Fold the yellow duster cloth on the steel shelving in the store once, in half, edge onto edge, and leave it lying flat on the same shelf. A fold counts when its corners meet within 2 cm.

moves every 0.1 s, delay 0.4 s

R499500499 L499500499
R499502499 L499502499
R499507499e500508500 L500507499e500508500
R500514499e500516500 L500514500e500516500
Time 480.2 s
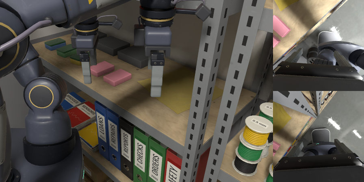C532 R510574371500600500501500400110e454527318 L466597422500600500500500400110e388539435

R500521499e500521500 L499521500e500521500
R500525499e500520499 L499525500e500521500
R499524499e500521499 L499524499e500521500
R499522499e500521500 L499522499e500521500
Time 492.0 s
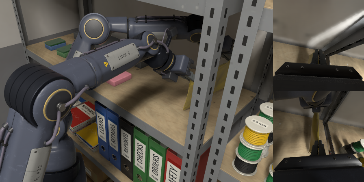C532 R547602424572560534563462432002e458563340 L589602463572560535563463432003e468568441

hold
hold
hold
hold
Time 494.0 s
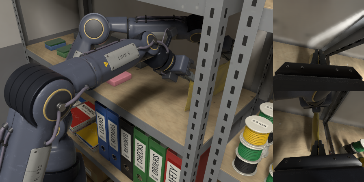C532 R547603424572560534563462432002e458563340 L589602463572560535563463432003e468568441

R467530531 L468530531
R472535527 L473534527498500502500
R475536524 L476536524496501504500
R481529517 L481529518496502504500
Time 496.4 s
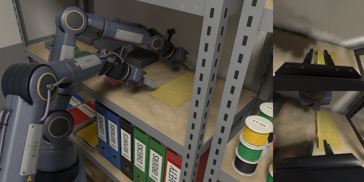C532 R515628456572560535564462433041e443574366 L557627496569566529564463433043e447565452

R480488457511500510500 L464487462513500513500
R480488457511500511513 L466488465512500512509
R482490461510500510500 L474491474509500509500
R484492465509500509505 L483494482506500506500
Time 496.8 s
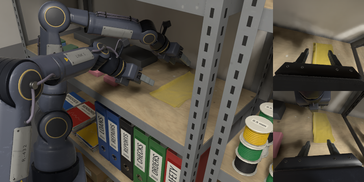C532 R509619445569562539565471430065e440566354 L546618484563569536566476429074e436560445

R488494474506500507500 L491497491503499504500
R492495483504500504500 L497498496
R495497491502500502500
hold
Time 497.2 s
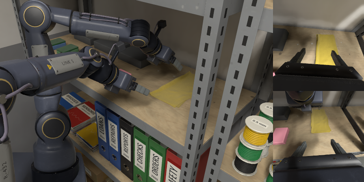C532 R500614426558564550568495427090e437555327 L533613470553571547568498427090e425559440

hold
hold
hold
hold
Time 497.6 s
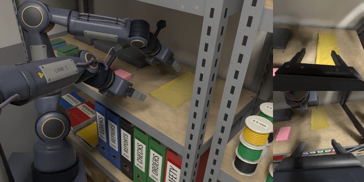C532 R498613421556564553569500427090e437555321 L532613470551571548569500427090e425559440

hold
hold
hold
hold
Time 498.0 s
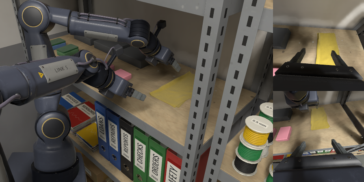C532 R498613421556564552569500427090e437555321 L532613470551571548569500427090e425559440

hold
hold
hold
hold
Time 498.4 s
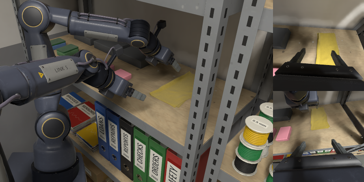C532 R498613421556564552569500427090e437555321 L532613470551571548569500427090e425559440

done
